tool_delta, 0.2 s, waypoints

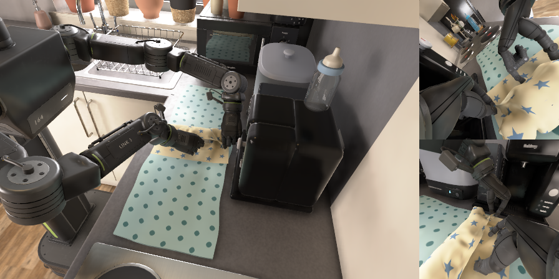R -41 583 591, 9 84 54, 98 1 -19, 36, tips 12 6 105, 12 73 106, 5 37 63, -8 33 56, -18 33 50. L 70 581 584, 0 100 0, 8 0 100, 0, tips 12 -33 106, 14 -43 105, 5 -38 52, -9 -36 47, -18 -35 43. Camera 615, 2 69 72, 100 -3 0

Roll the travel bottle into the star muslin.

R500500500500500500501t500500500i500500500m500500500r500500500l500500500 L500500500t501499498i500497499m500502506r500501503l501501504
